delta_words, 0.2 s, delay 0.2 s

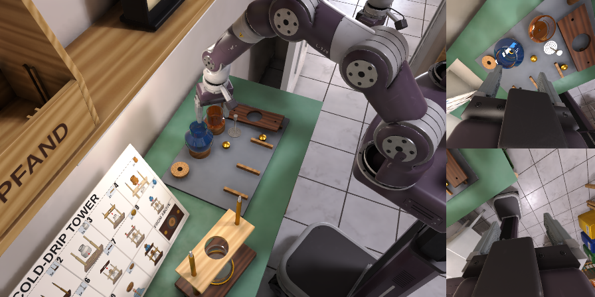R 448 681 938, 0 100 0, 67 0 74, 94. L -22 774 733, -7 100 5, 94 5 33, 76. Base. Camera 959, 1 79 61, 100 -1 0

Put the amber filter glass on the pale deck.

R right 0 L right 7 down 33 away 83 tipaway 3 ccw 11 tipright 1 B500500500
